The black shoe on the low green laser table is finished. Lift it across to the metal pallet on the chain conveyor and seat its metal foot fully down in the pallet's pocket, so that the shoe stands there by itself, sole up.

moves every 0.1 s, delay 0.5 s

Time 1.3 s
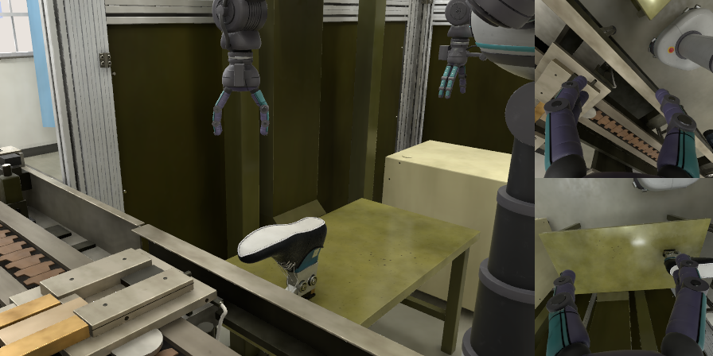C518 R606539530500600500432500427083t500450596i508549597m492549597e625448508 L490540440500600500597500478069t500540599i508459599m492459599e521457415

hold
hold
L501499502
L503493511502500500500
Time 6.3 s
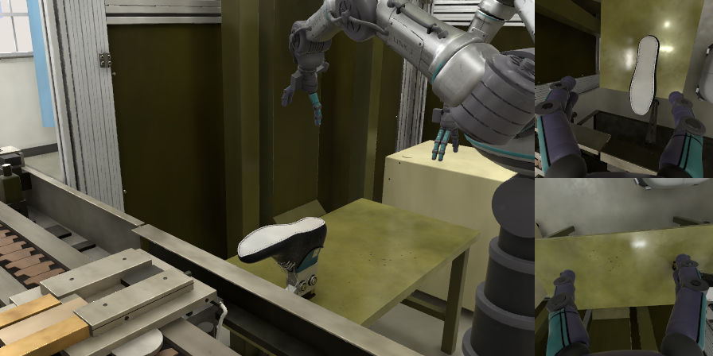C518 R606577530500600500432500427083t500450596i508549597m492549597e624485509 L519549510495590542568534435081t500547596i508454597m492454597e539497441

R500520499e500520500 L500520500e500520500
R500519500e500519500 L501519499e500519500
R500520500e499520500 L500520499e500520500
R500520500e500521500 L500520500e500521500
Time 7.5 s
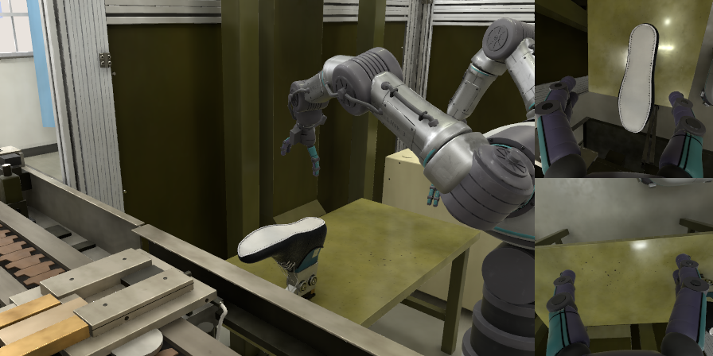C518 R606604530500600500432500427083t500450596i508549597m492549597e624513509 L519576510495590543568534435081t500547596i508454597m492454597e539525441

R500520500e500521500 L500521500e500521500
R500521500e500521500 L500521500e500521500
R500520500e500521500 L500520500e500521500
R500520500e500520500 L500520500e500521500
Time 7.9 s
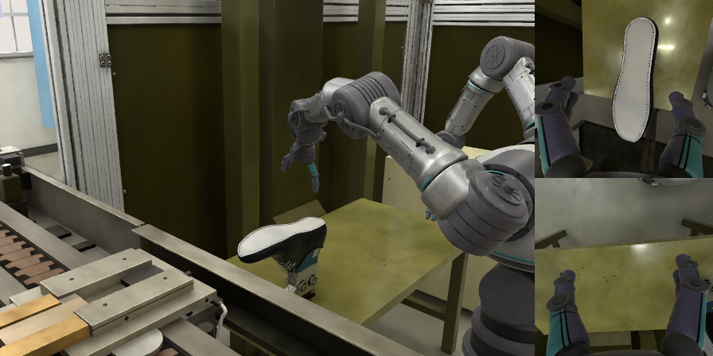C518 R606613529500600500432500427083t500450596i508549597m492549597e624522509 L519585510495590542568534435081t500547596i508454597m492454597e539533441

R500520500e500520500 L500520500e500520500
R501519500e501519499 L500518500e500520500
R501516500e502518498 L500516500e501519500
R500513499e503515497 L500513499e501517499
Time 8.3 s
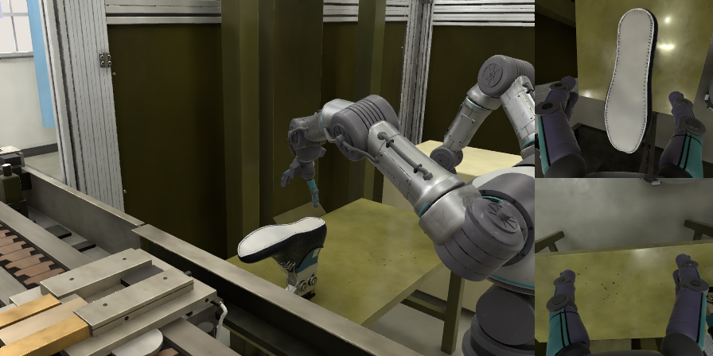C518 R606622530500600500432500427083t500450596i508549597m492549597e624531509 L519594510495590543568534435081t500547596i508454597m492454597e539543441

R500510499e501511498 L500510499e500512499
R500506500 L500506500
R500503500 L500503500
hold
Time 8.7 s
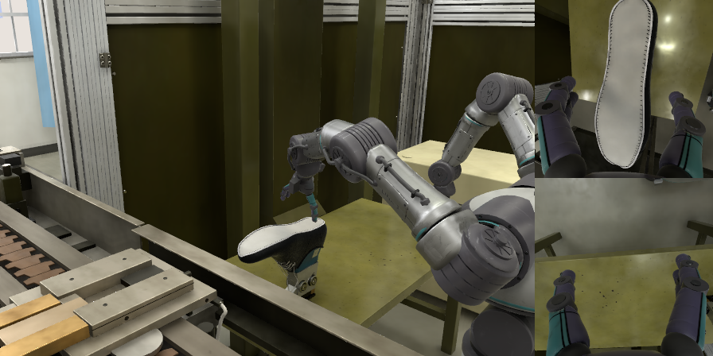C518 R606631530500600500432500427083t500450596i508549597m492549597e625540509 L519602510495590543568534435081t500547596i508454597m492454597e539552441

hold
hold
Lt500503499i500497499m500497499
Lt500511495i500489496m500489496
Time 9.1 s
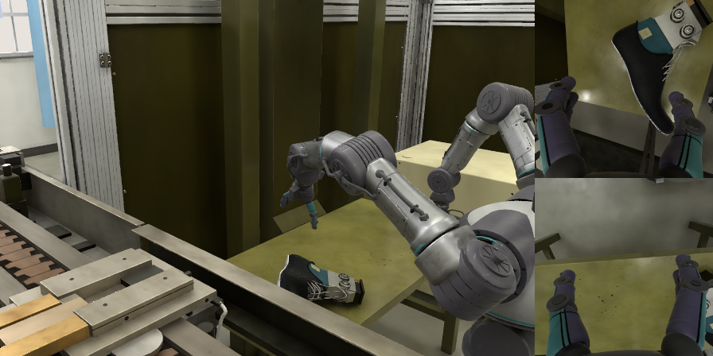C518 R606634529500600500432500427083t500450596i508549597m492549597e625543508 L519605510495590543568534435081t500547596i508454597m492454597e539555441

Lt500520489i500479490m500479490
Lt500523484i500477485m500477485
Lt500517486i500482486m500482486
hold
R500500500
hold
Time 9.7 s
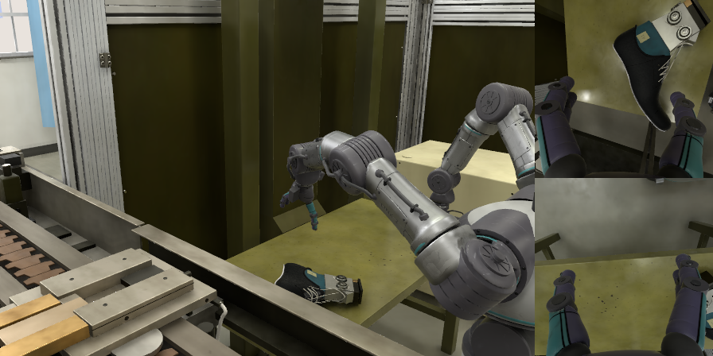C518 R606634529500600500432500427083t500450596i508549597m492549597e625543509 L519605510495590543568534435083t500552594i508448595m492448595e539555441

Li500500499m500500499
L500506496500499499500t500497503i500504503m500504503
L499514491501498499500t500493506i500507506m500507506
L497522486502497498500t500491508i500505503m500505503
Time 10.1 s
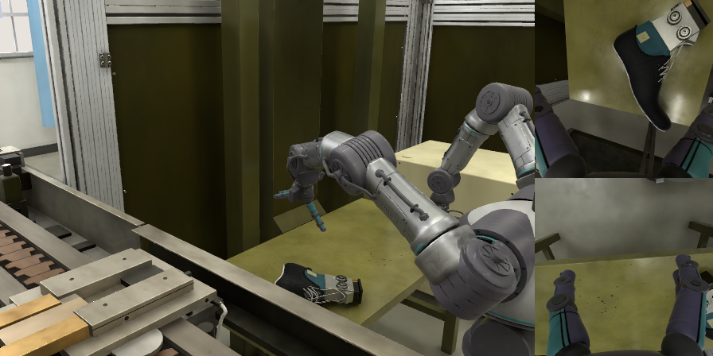C518 R606634529500600500432500427083t500450596i508549597m492549597e625543509 L519605510495590543568534435083t500572580i508428581m492428581e539555441

L496529482502497498500t500500501i500501501m500501501
L496533481502497498500t500497502i500509506m500509506
L496534481502497497500t500506494i500502502m500502502
L495535483502496497500t500503497
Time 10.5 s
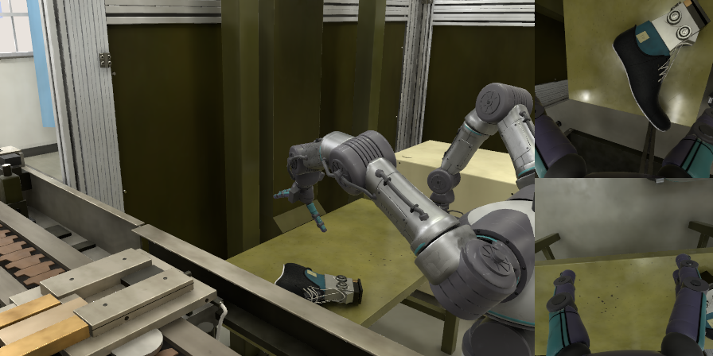C518 R606634529500600500432500427083t500450596i508549597m492549597e625543509 L519607509495590543569534436083t500571581i508433585m492433585e538554439

L495536487502496498500t500502498
L497535494502497498500t500497502i500499499m500499499
L498530500502497498500t500498502
L498522504t500496503
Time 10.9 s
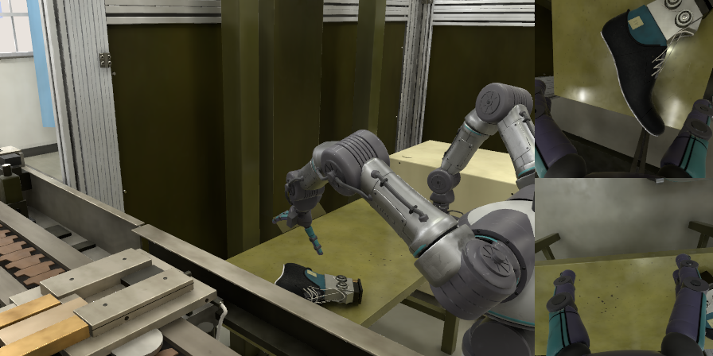C518 R606634529500600500432500427083t500450596i508549597m492549597e625543509 L517620501496589545573534440083t500564587i508438589m492438589e533555436

L499515505501499499500t500490506i500510505m500510505
L500508503t500502498i500500499m500500499
L500503501t500501499i500499499m500499499
Lt500503498
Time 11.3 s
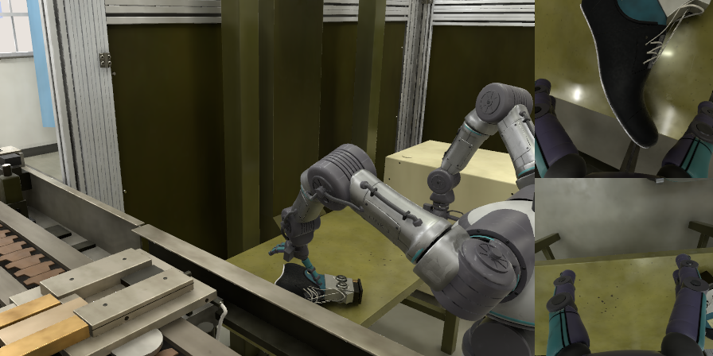C518 R606634529500600500432500427083t500450596i508549597m492549597e625543509 L515636497497588548577533445083t500566585i508438589m492438589e529563437

hold
Lt500499501
L499503502
L499507505
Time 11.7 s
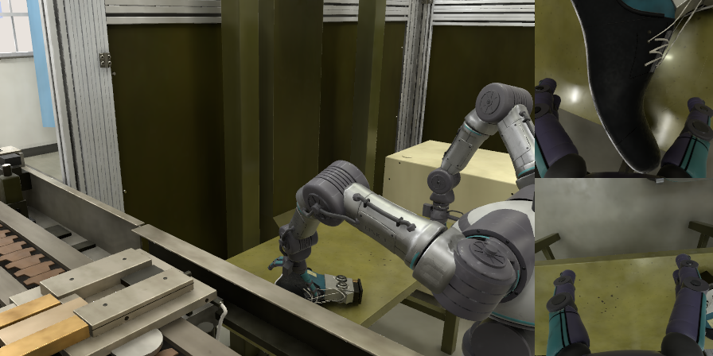C518 R606634529500600500432500427083t500450596i508549597m492549597e625543509 L515641499497587549578532447083t500562588i508442591m492442591e528567438

L499512507
L498516509
L498518510
L498518509
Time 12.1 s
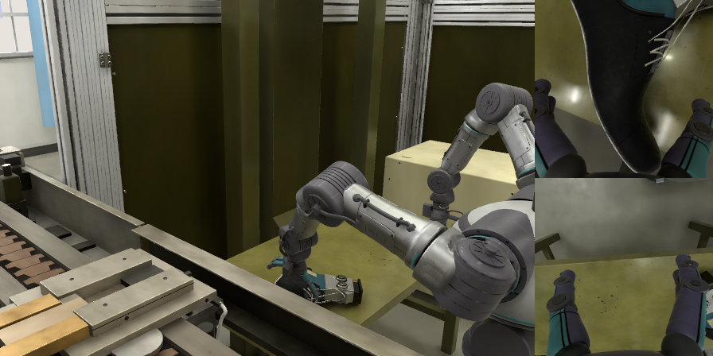C518 R606634529500600500432500427083t500450596i508549597m492549597e625543509 L515642499497587549578532447083t500563588i508438589m492438589e528568439

L499515508
L499512507
L499508505
L500505503
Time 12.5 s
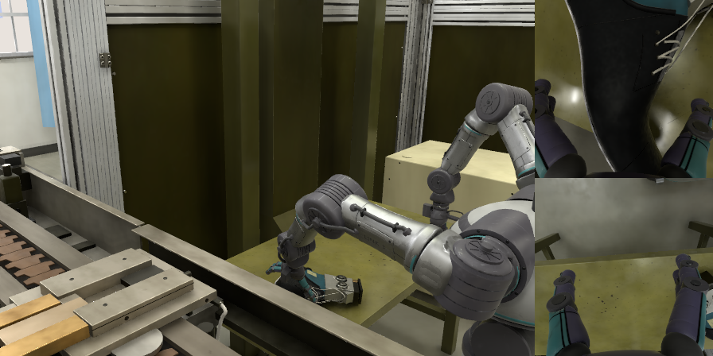C518 R606634529500600500432500427083t500450596i508549597m492549597e625543509 L514649503497587549578532447083t500563588i508438589m492438589e529576441

hold
hold
Li500500501m500500501
Lt500496503i500504503m500504503
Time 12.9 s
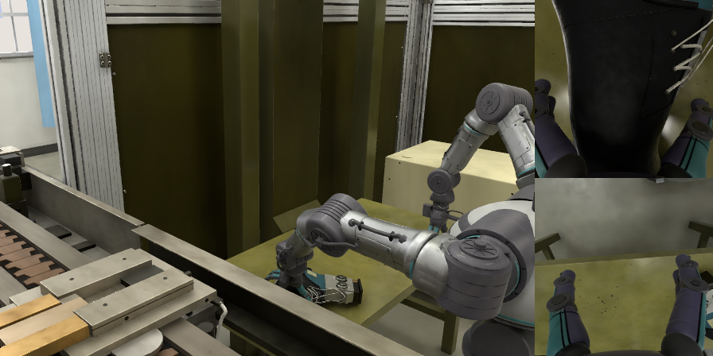C518 R606634529500600500432500427083t500450596i508549597m492549597e625543509 L513654506497587549578532447083t500563588i508438589m492438589e531584443

Lt500495503
Lt500495503i500505503m500505503
Lt500495503i500505503m500505503
Lt500496503i500505503m500505503
Lt500496503
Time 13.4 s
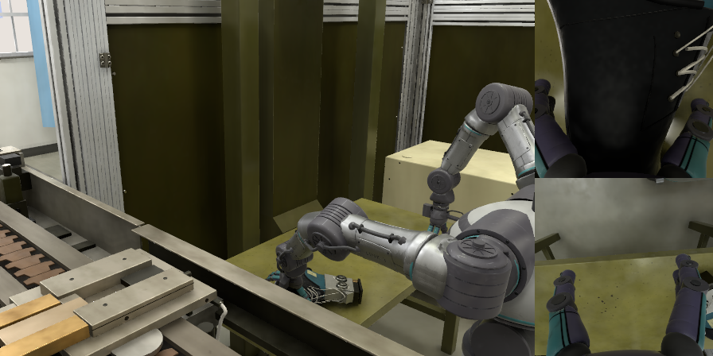C518 R606634529500600500432500427083t500450596i508549597m492549597e625543509 L513655506497587549578532447083t500562588i508438589m492438589e531585443

Lt500496503i500504503m500504503
Lt500496503i500504503m500504503
Lt500495502i500504502m500504502
Lt500494501i500507502m500501500
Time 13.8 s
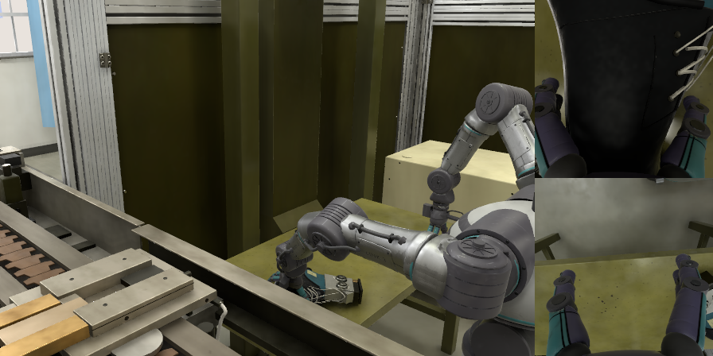C518 R606634529500600500432500427083t500450596i508549597m492549597e625543509 L513655506497587549578532447083t500556592i508444593m492444593e531585443

Lt500496501m500504501
Lt500492503i500507503m500508503
Lt500491504m500510504
Lt500486504i500509503m500511504
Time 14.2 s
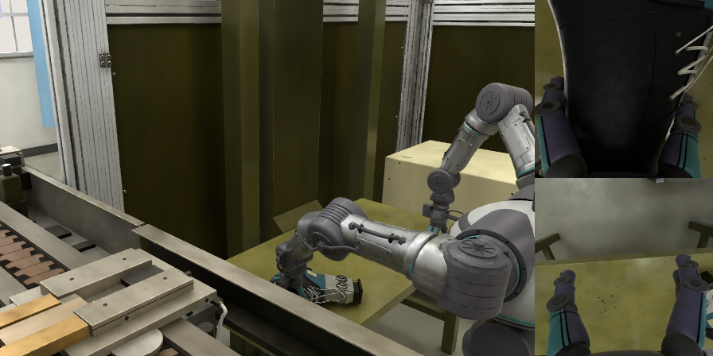C518 R606634529500600500432500427083t500450596i508549597m492549597e625543509 L513655506497587549578532447083t500553595i508448596m492447595e531585443

Lt500485504i500511503m500508503
Lt500483504i500512503
Lt500482504m500508502
Lt500481504i500511503m500509503
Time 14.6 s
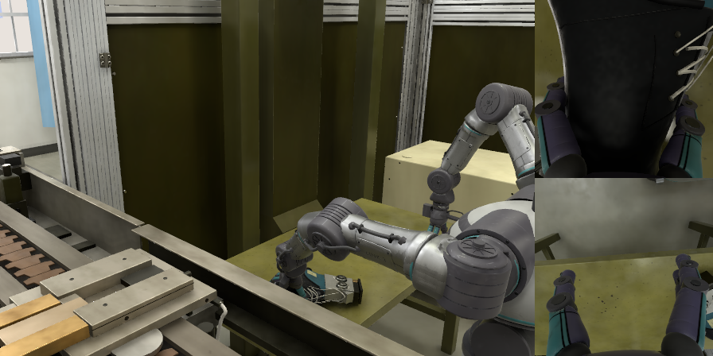C518 R606634529500600500432500427083t500450596i508549597m492549597e625543509 L513655506497587549578532447083t500550596i508451597m492452597e531585443

Lt500479504i500512503m500510503
L500501501500499500500t500478504i500514503
Lt500477504i500515503m500511503
Lt500475504i500515503m500512503
Lt500474504i500515503m500513503
Lt500472504i500516504
Lt500471503i500517503m500512503
Lt500469503i500518503m500512503
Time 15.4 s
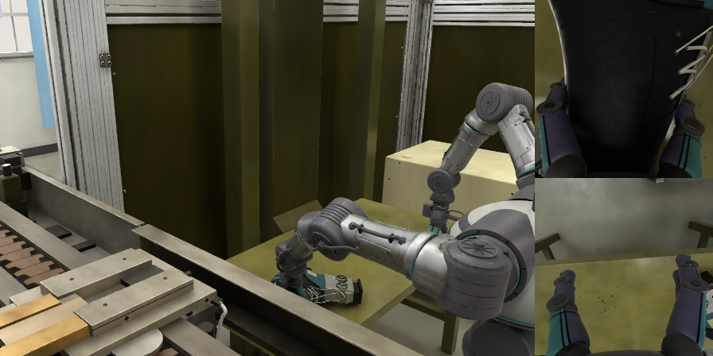C518 R606634529500600500432500427083t500450596i508549597m492549597e625543509 L513655506498588548578532447082t500549596i508455597m492456597e531585443

Lt500468503i500520504m500513503
Lt500467502i500520503m500514503
Lt500465502i500521503m500515503
Lt500464501i500523503m500516503
hold
Lt500462501i500524503m500517503
L500499501501500501500t500460500i500526503m500517503
L500497501501500502500
L501494501501500504500t500458499i500528503m500518503
L503490501501500506500t500456498i500528502m500518502
L504486501501500508500t500455498i500529502m500519502
L503484499502500510500t500453497i500530502m500519502
